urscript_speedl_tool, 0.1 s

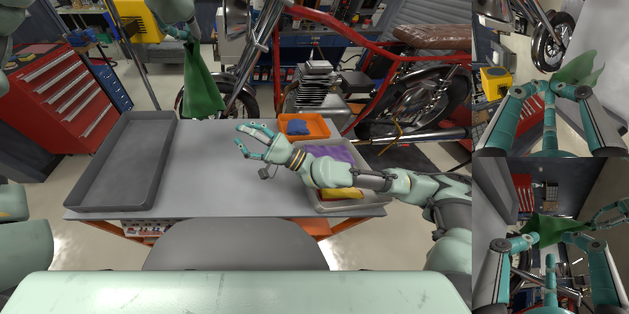R 19 320 340, -84 -11 53, 35 -86 37, 41, tips 0 -29 147, 25 14 147, -25 14 147. L -115 116 469, 1 72 70, 73 47 -49, 4, tips 0 9 147, 9 -6 147, -8 -6 147. Base. Head 0 52. Camera 1489, 0 79 61, 100 0 0

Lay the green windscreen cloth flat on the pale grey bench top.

speedl(in_tool([0.009, -0.001, 0.007, -0.02, -0.07, -0.02]), a=5) # right
rq_move(181) # right
set_thumb([0.000, 0.000, 0.000]) # right
set_index([0.000, 0.000, 0.000]) # right
set_middle([0.000, 0.000, 0.000]) # right
speedl(in_tool([0.007, -0.002, 0.010, 0.02, 0.01, -0.15]), a=5) # left
rq_move(255) # left
set_thumb([0.000, 0.000, 0.000]) # left
set_index([0.000, 0.000, 0.000]) # left
set_middle([0.000, 0.000, 0.000]) # left
set_base([0.000, 0.000, 0.00])
set_head([0.00, 0.00])
